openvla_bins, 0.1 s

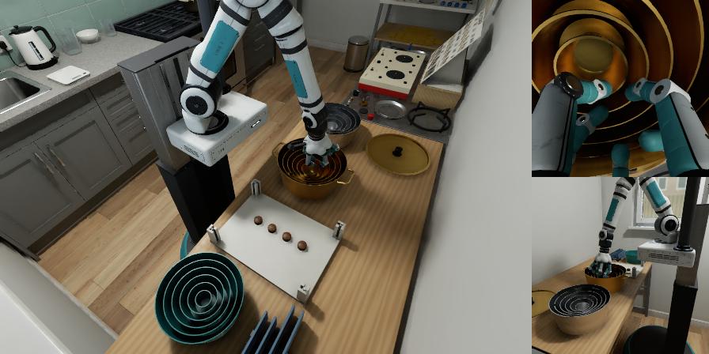R 212 -71 1077, 20 53 83, 70 -67 26, 39, tips 0 -28 146, 21 -7 147, 16 22 108, -16 22 108, -21 -7 147. Base. Camera 835, -3 -67 -74

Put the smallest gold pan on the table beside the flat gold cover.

128 130 130 128 129 127 63 128 128 128 128 128 128 128 128 128 128 128 128 128 128 128 128 128 128
